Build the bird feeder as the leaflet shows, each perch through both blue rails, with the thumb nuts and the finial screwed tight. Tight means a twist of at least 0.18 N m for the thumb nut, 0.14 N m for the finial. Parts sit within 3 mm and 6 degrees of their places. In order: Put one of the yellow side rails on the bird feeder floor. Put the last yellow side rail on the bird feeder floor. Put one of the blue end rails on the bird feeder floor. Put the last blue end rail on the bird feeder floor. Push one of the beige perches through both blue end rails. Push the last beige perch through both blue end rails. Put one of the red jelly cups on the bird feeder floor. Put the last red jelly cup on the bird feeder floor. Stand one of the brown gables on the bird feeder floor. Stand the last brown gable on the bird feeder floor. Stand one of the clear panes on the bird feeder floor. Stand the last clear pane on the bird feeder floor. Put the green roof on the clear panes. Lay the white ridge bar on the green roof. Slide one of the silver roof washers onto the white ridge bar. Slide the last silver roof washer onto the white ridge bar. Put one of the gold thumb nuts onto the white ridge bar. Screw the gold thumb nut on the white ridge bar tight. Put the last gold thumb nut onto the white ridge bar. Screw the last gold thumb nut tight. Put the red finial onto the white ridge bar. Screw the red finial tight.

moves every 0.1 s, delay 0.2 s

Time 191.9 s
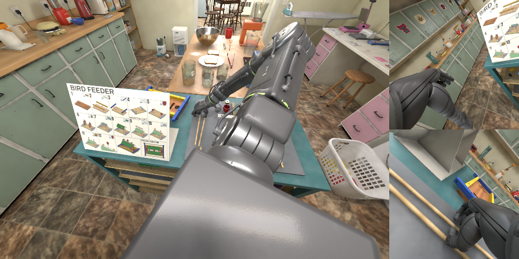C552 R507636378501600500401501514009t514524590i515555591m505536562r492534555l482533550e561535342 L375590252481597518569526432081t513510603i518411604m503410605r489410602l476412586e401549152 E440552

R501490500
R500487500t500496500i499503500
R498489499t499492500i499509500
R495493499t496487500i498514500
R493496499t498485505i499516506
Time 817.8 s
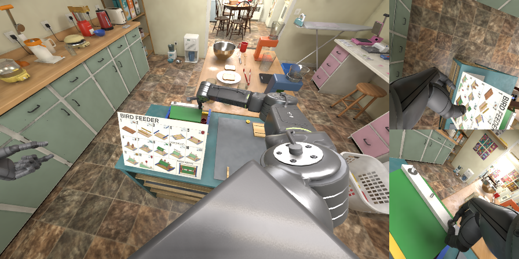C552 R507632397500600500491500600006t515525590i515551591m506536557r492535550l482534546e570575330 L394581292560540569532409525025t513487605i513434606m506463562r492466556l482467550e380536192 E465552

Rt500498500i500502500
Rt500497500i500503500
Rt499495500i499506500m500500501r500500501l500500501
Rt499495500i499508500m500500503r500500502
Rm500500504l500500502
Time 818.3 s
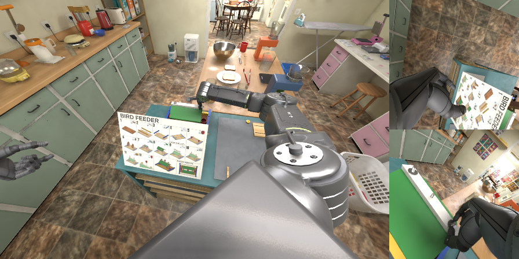C552 R507633397500600500491500600009t515523590i515553591m506536557r492535550l482534546e570575330 L394581292560540569532409525025t513487605i513434606m506463562r492466556l482467550e380536192 E465552

Rm500500504r500500502
hold
Rr500500502l500500501
Rr500499502l501499502
Rr500499502
hold
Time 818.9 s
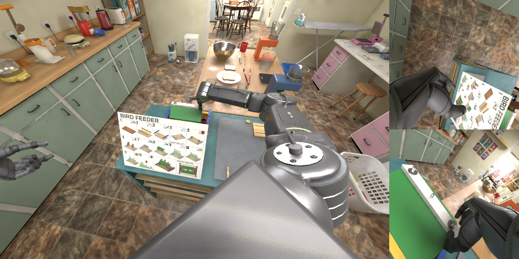C552 R507633397500600500491500600018t514518590i514561591m506536562r492535554l482533549e570575330 L394581292560540569532409525025t513487605i513434606m506463562r492466556l482467550e380536192 E465552

hold
R500497498
R500495498
R501491498
R501488499
R501487499
R501487499
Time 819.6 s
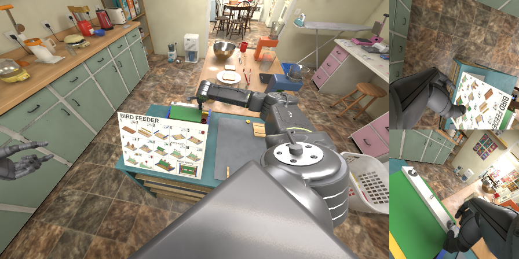C552 R507631397500600500491500600018t514518590i514561591m506536562r492534555l483533550e571575330 L394581292560540569532409525025t513487605i513434606m506463562r492466556l482467550e380536192 E465552

R502487499
R502487499
R502489498
R502491498
hold
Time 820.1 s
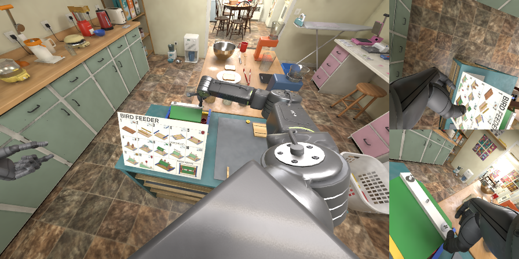C552 R507625397500600500491500600018t514518590i514561591m506536562r492534555l483533550e572573330 L394581292560540569532409525025t513487605i513434606m506463562r492466556l482467550e380536192 E465552

R501497499
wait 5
Rt500499501i500501502m500500501
Rt501495507i500507509m499501510
Rt501485513i501517513m498511529
Rt500477512i503524510m499537540
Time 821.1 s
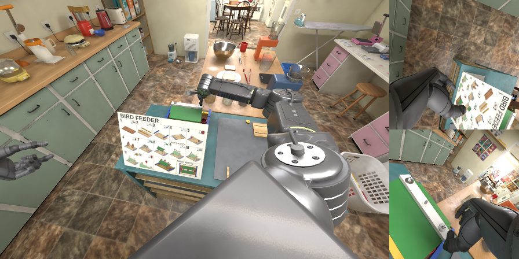C552 R507624396500600500491500600018t514518590i514561592m506536562r492534555l483533550e572572330 L394581292560540569532409525025t513487605i513434606m506463562r492466556l482467550e380536192 E465552

Rt499477506i505520504m500549532
Rt499486501i505510500m501538515
Rt499494500i504503500m501522502
Rt499497500i502501500m501510500
hold
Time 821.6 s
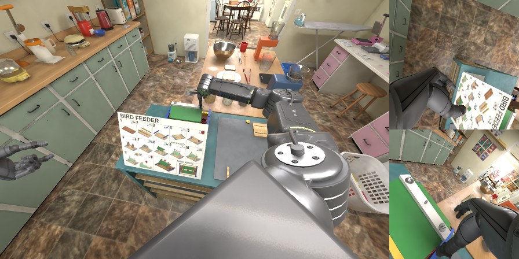C552 R507624396500600500491500600079t514492604i518588604m504580606r492534555l483533550e572572330 L394581292560540569532409525025t513487605i513434606m506463562r492466556l482467550e380536192 E465552

R501499499t500506501i500495501m500497500
R503499498t500512501i500489501m500489499
R507499497500501500500t500516501i500488501
R514499497t500513500i500489500m500489500
R522500497500502500500t500511500i500489500m500488500
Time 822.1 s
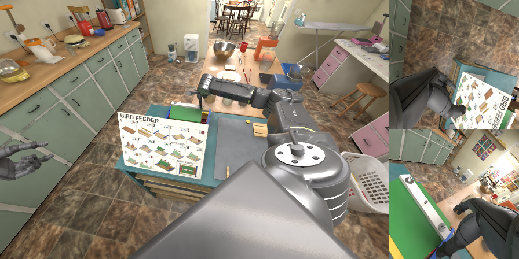C552 R508624396500600500491500600076t513495604i520584605m505584605r492534555l483533550e573572330 L394581292560540569532409525025t513487605i513434606m506463562r492466556l482467550e380536192 E465552

R530501497500503500500t500506500i500490500m500489500
R536502496500504500500t500506500i500499500m500499500
R540504496500504500500t500510499i500499500m500499500r500500498l500500498
R544505496500504500500t499500500i500499500m500499500r500499500l499500500
R549507496500504500500t500503500i500495500m500495500r500500499l500501500
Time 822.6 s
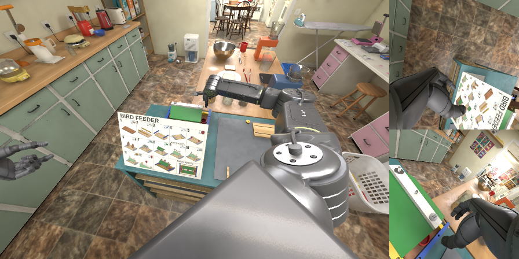C552 R517624395500600500495500600045t513511605i520568606m505569605r492534555l483533550e580569327 L394581292560540569532409525025t513487605i513434606m506463562r492466556l482467550e380536192 E465552

R554508496499505500500t500496500i500498500m500497500r500500501l500500501
R558510497499505500500
R560512498500506500500
R560516500500506500500
R559518501500506500500
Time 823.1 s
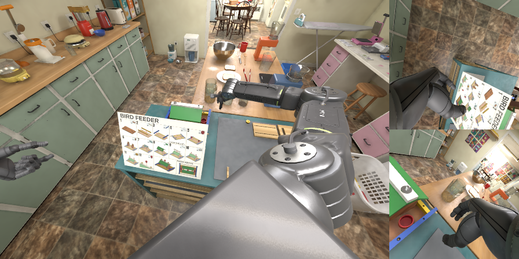C552 R539628394500600500502500600041t513513604i520566606m505566605r492534555l482533550e591562320 L394581292560540569532409525025t513487605i513434606m506463562r492466556l482467550e380536192 E465552

R556520501500506500500
R553520500500506499500
R549522500500506499500
R545524500500505500500
R540527500501505500500
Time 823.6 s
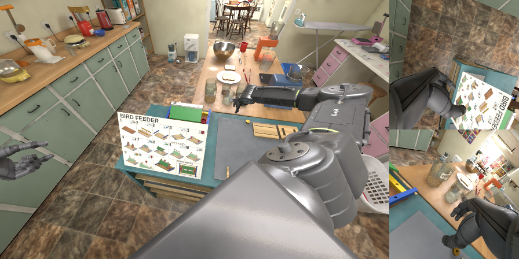C552 R565636395500600500511500599042t513512604i520567606m505566605r492534555l482533550e597557314 L394581292560540569532409525025t513487605i513434606m506463562r492466556l482467550e380536192 E465552

R535529500501505500500
R531530500500505499500
R527529499500504499500
R523526499500503499500
R518523498501503500500
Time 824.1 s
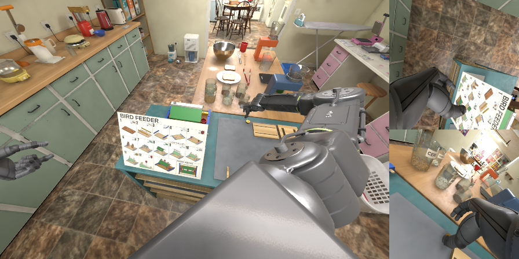C552 R582649396500600500519500598042t513512604i520567606m505566605r492534555l482533550e597561314 L394581292560540569532409525025t513487605i513434606m506463562r492466556l482467550e380536192 E465552

R513517498e493510504
R508510499
R504504499
hold
hold
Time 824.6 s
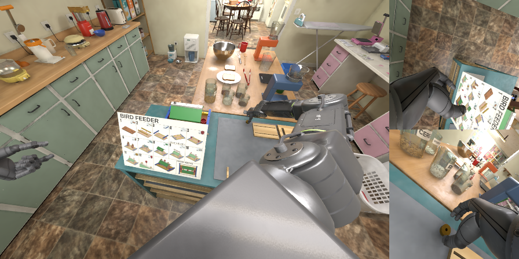C552 R590658396499600500522500598042t513512604i520567606m505566605r492534555l482533550e594566316 L394582292560540569532409525025t513487605i513434606m506463562r492466556l482467550e380536192 E465552

R500499499
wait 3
R499500498t500503500i500498500m500499500
R499502498t500508499i500496499m500496499r500500498l500501498
R499505498t500501500i500499500m500499500r500500501l500500501
R500506498r500500501l500500501
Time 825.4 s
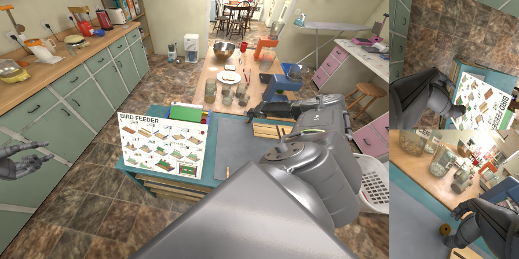C552 R590659396500600500522500597042t513512604i520567606m505566605r492534555l482533550e594567316 L394582292560540569532409525025t513487605i513434606m506463562r492466556l482467550e380536192 E465552

R500507497l500500501
R500507497
R500507497
R500507498
R499506499
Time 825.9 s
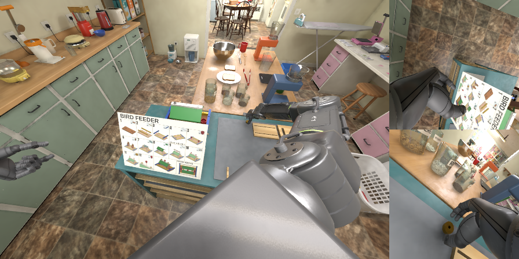C552 R590662395500600500522500598039t513514604i520566606m505565605r492534556l482533550e593569316 L394582292560540569532409525025t513487605i513434606m506463562r492466556l482467550e380536192 E465552

R499505499
hold
hold
R500499499
hold
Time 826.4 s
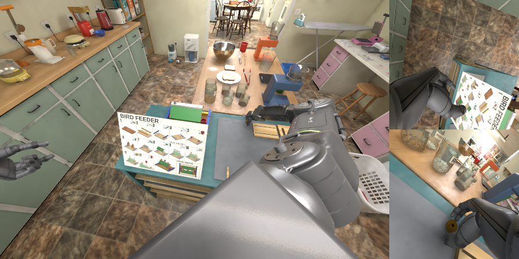C552 R590665395500600500522500598039t513514604i520566606m505565605r492534556l482533550e592571317 L394582292560540569532409525025t513487605i513434606m506463562r492466556l482467550e380536192 E465552

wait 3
Rt500505500i500494500m500495500
hold
Ri500494500m500495500
Rt500504500i500494500m500495500
Rt500504500i500494500m500495500
Ri500494500m500495500
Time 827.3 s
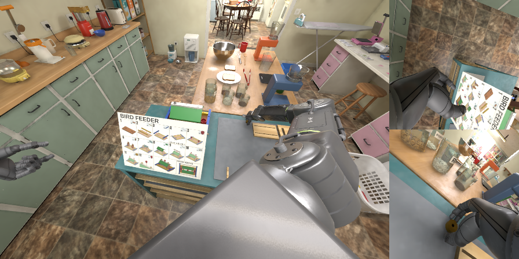C552 R590665395500600500522500597030t513518604i520560606m505561605r492534556l482533550e591571317 L394582292560540569532409525025t513487605i513434606m506463562r492466556l482467550e380536192 E465552

Rt500504500i500494500m500495500
Rt500504500i500494500m500495500
Rt500501500i500498499m500499500
Rt500506499i499496499m500498499r500500499
Rt501512497i499495498m500496498r500500497l500500498
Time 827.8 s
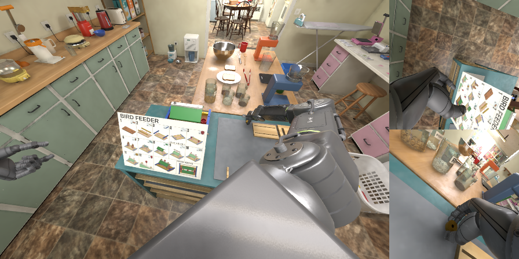C552 R590665395500600500522500597020t513521605i520553606m505554606r492534556l482533550e592571317 L394582292560540569532409525025t513487605i513434606m506463562r492466556l482467550e380536192 E465552

Rt501516495i499493497m500494497l501500498
hold
Rt501515496i498491497m500492497r500500498l501500498
Rr500500498
Rr500500498l500500498
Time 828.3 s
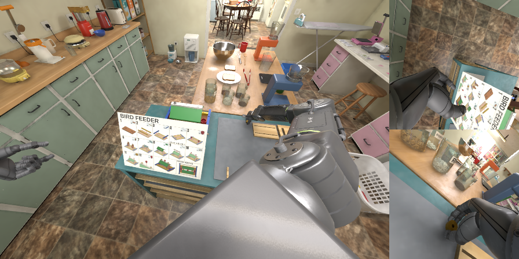C552 R590665395500600500522500597017t513523604i521552605m505554605r492534553l483533548e591571317 L394582292560540569532409525025t513487605i513434606m506463562r492466556l482467550e380536192 E465552

Rr500500498l500500498
hold
Rt502516496i499492498r500500498l500500498
hold
hold
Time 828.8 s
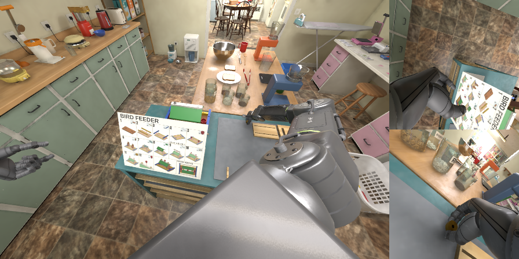C552 R590665395500600500522500597017t513522604i520551605m505553605r492534550l482533545e591571317 L394582292560540569532409525025t513487605i513434606m506463562r492466556l482467550e380536192 E465552

R500497499r500501498l500501499
R500495499500499500500
R499491499500497500500
R499487498500495500500
R499483497500493500500r499501499l500501499
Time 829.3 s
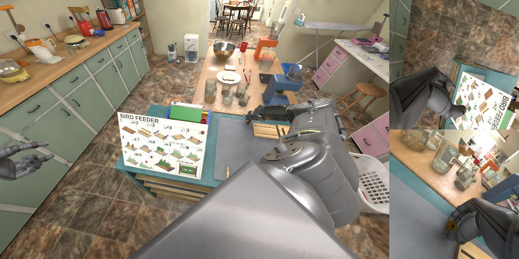C552 R590664395500600500522500598017t513522604i520551606m505554605r492535548l482534543e592571317 L394582292560540569532409525025t513487605i513434606m506463562r492466556l482467550e380536192 E465552

R498480497500491500500
R498477497500489500500
R496476498500487500500
R493473498500486500500
R489471498500485500500
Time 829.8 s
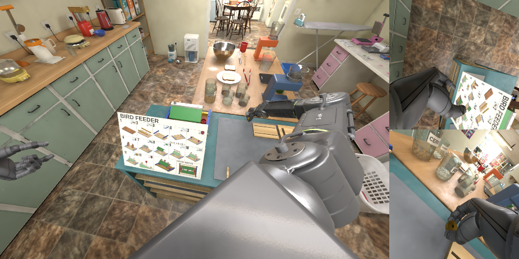C552 R589657395500600500509500600017t513522605i520551606m505554605r491535547l482535543e595565315 L394582292560540569532409525025t513487605i513434606m506463562r492466556l482467550e380536192 E465552

R483469499500484500500
R477468499500483500500
R470468499500482501500
R466468497500481501500
R462469498500480501500
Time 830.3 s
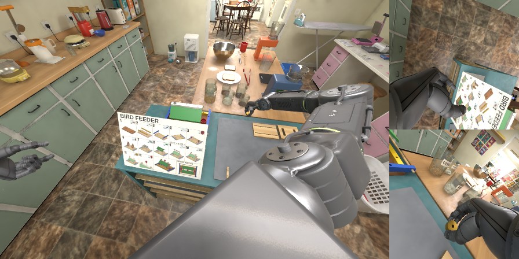C552 R583644395501600500485500599017t513523605i520551606m505554605r491535547l482535542e598557313 L394582292560540569532409525025t513487605i513434606m506463562r492466556l482467550e379536192 E465552

R460470498500479500500
R458473499500478500500
R459476500500478500500
R458478500499478501500
R457479500499478501500
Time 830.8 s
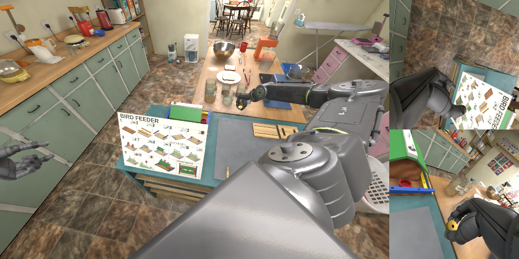C552 R566631395501600501455500589017t513523605i520551606m505554605r491535547l482535542e600553312 L394582292560540569532409525025t513487605i513434606m506463562r492466556l482467550e380536192 E465552

R456481499500478501500
R456483498500478500500
R457484499500479500500
R457485500500479500500
R457487500500480501500
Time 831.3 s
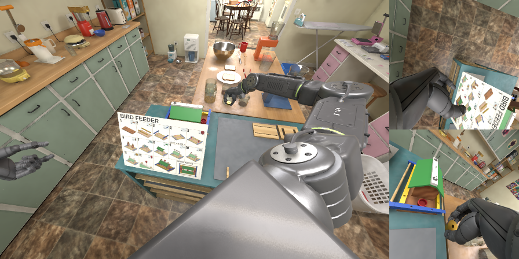C552 R547623395501600500428500569017t513523605i520551606m505554605r491535547l482535542e596556316 L394582292560540569532409525025t513487605i513434606m506463562r492466556l482467550e380536192 E465552

R456490500500480501500
R458493499500481500500e475511518
R461495499500482500500
R464496499500483500500
R465498499500484501500
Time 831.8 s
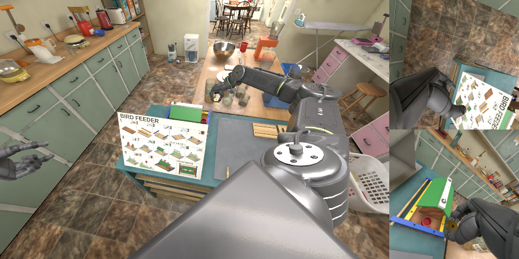C552 R528619396500600500410500544017t513523605i520551606m505554605r491535547l482535542e587562323 L394582292560540569532409525025t513487605i513434606m506463562r492466556l482467550e380536192 E465552

R467500499501485501500
R469501499501486500500
R472502499501488500500
R476503500500490500500
R481504499500492500500
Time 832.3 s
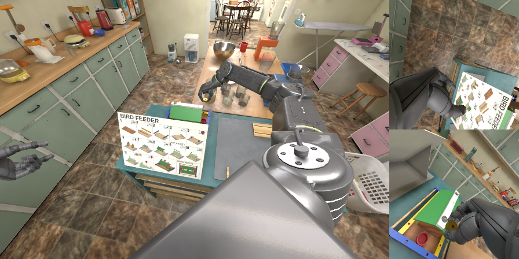C552 R513619396500600500402500522017t513523605i520551606m505554605r491535547l482535542e576567329 L394582292560540569532409525025t513487605i513434606m506463562r492466556l482467550e380536192 E465552

R485503499500493500500
R490502499501495500500
R494501499500496500500
hold
hold
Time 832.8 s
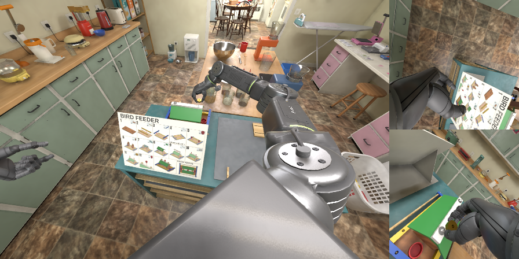C552 R506620396500600500401500510017t513523605i520551606m505554605r491535547l482535542e567569333 L394582292560540569532409525025t513487605i513434606m506463562r492466556l482467550e380536192 E465552

R500499499
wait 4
R501500499
R501502498
R502504498
R502505497
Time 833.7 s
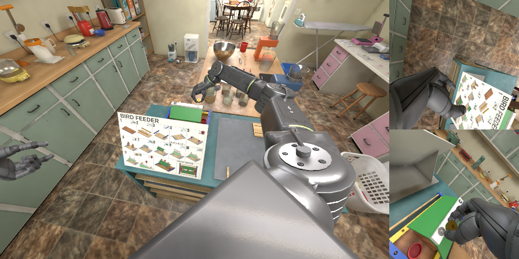C552 R505621396500600500400500509017t513523605i520551606m505554605r491535547l482535542e566569333 L394582292560540569532409525025t513487605i513434606m506463562r492466556l482467550e380536192 E465552

R502505498
R502505498
R502505498
R501505498
R501504498
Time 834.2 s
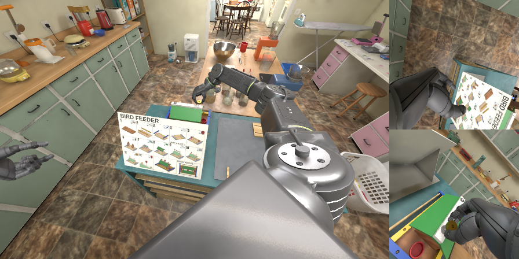C552 R506623396500600500400500509017t513523605i520551606m505554605r491535547l482535542e566570333 L394582292560540569532409525025t513487605i513434606m506463562r492466556l482467550e380536192 E465552

R501503498
hold
R501500499
hold
hold
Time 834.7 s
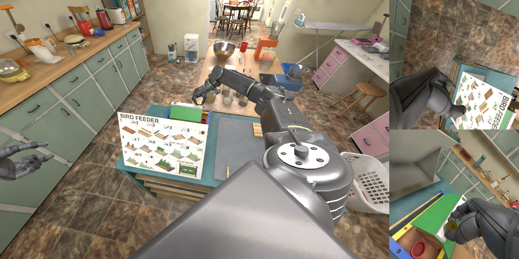C552 R506625396500600500400500509017t513523605i520551606m505554605r491535547l482535542e566571332 L394582292560540569532409525025t513487605i513434606m506463562r492466556l482467550e380536192 E465552

hold
hold
hold
R500499498
R499499498
hold
hold
R500499499
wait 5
R500500498
hold
R500501499
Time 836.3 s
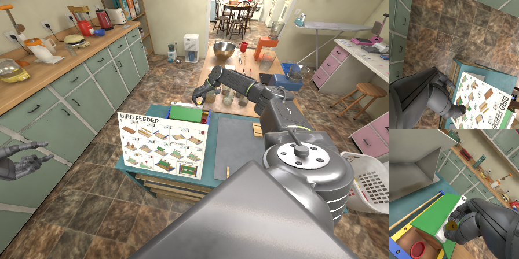C552 R506625396500600500400500509017t513523605i520551606m505554605r491535547l482535542e566571333 L394582292560540569532409525025t513487605i513434606m506463562r492466556l482467550e380536192 E465552

hold
R500501499
hold
R500501498
hold
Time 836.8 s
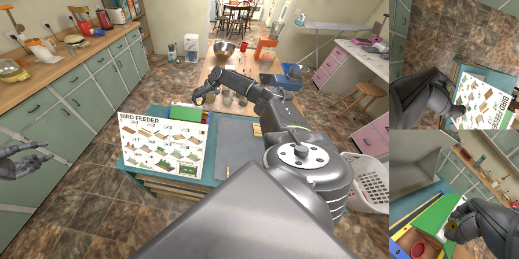C552 R506626396500600500400500509017t513523605i520551606m505554605r491535547l482535542e566572333 L394582292560540569532409525025t513487605i513434606m506463562r492466556l482467550e380536192 E465552

hold
hold
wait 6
R501500499
R501501499
R501502499
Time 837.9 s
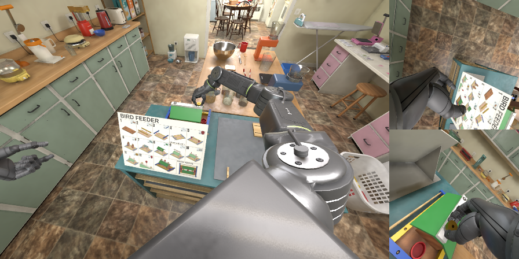C552 R506626395500600500400500509017t513523605i520551606m505554605r491535547l482535542e566572333 L394582292560540569532409525025t513487605i513434606m506463562r492466556l482467550e380536192 E465552

hold
hold
hold
R500499498
hold
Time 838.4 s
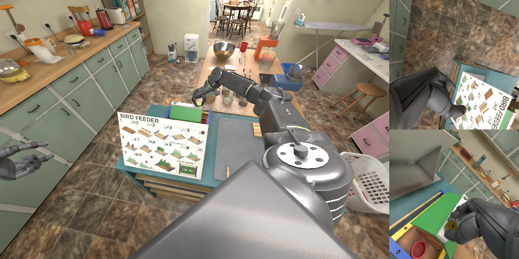C552 R506627396500600500400500509017t513523605i520551606m505554605r491535547l482535542e565572332 L394582292560540569532409525025t513487605i513434606m506463562r492466556l482467550e380536192 E465552

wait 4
R500500499
Rt501516495i499493498m499493498r500501500
R501500498
hold
hold
hold
R500500499
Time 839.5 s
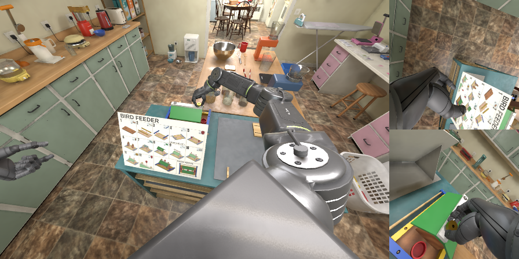C552 R506628396500600500400500509017t513523604i521551606m505554606r491536547l482535542e565572332 L394582292560540569532409525025t513487605i513434606m506463562r492466556l482467550e380536192 E465552

hold
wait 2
R500500499500503500500
R500500499500508500500
R500500498500514500500
R501500499500518500500
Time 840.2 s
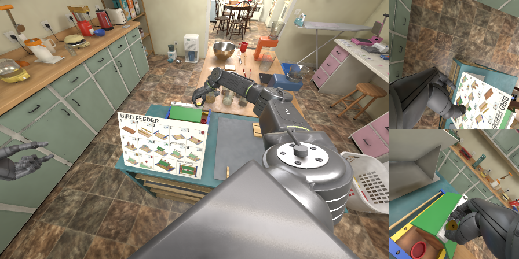C552 R506628396500600500401500511017t513523604i521551606m505554606r491536547l482535542e565572333 L394582292560540569532409525025t513487605i513434606m506463562r492466556l482467550e380536192 E465552

R501500499500521500500
R501500499500522500500e513492497
R500500499500523500500
R500500499500522500500
R500500499500522500500
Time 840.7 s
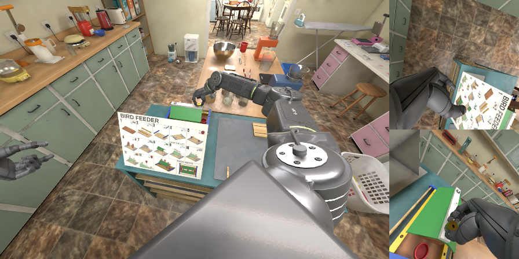C552 R506627396500600500408500539017t512523604i521551606m505554606r491536547l482535542e571571331 L394582292560540569532409525025t513487605i513434606m506463562r492466556l482467550e380536192 E465552

R500500499500522500500
R501500499500523500500
R501500499500522500500
R500500499500522500500
R500501499500522500500
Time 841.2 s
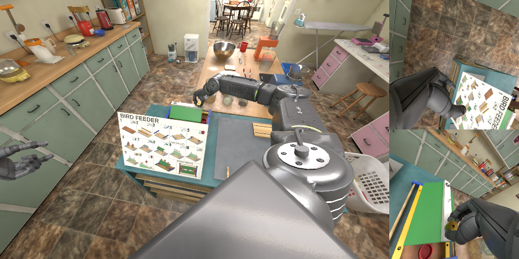C552 R506627396500600500427500568017t512523604i521551606m505554606r491536547l482535542e575568330 L394581292560540569532409525025t513487605i513434606m506463562r492466556l482467550e380536192 E465552

R500501499500523500500
R500501499500523500500
R500501499500523500500
R501500500500523500500t503515495i498493497m500491496
R501500500500522500500
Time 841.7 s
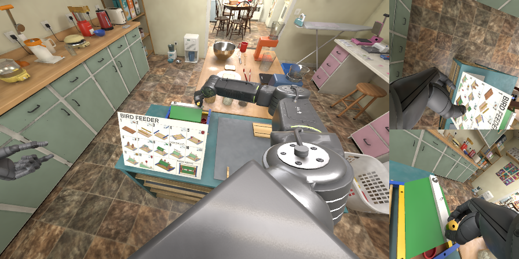C552 R505627396500600500454500589017t512523604i521551606m505554606r491536547l482535542e575568330 L394581292560540569532409525025t513487605i513434606m506463562r492466556l482467550e380536192 E465552

R501501500500522500500
R501501499500522499500
R501501499500523499500
R501501499500523500500
R500501499500523500500e484503505
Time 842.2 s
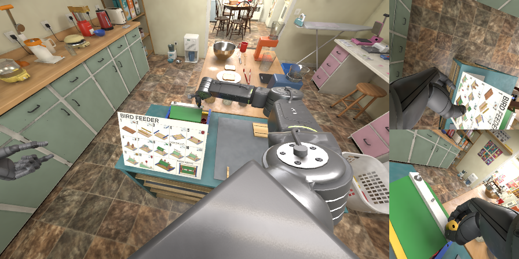C552 R506628396500600500486500599016t513523604i520551605m505554605r491536547l482535542e572570331 L394581292560540569532409525025t513487605i513434606m506463562r492466556l482467550e380536192 E465552

R501501499500522500500
R501501499500522499500
R500501499500522499500e481502506
R499500499500522500500
R499500499500518500500e483493508
